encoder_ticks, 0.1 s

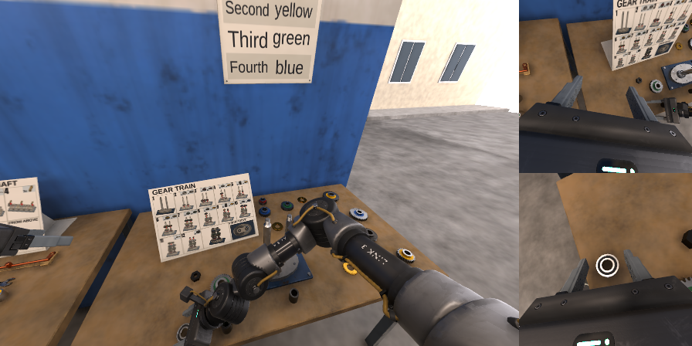R joints 76 3 -117 105 -18 -30 -90, 384 156 818, 13 69 -71, 98 -18 0, 65. L joints 139 77 -121 123 -61 3 -65, 509 413 1116, 59 -26 -77, -40 -92 0, 80. Torso joints 730. Base. Head -11 30. Camera 139 -17 1451, 85 -17 -50, -20 -98 0
2911,2079,721,3247,1840,1708,1023,65,3633,2921,666,3446,1350,2077,1308,80,730,0,0,2048,1918,2389

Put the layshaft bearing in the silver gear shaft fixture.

2889,2080,711,3228,1861,1710,996,65,3633,2922,666,3446,1350,2077,1308,80,730,0,0,2048,1918,2389
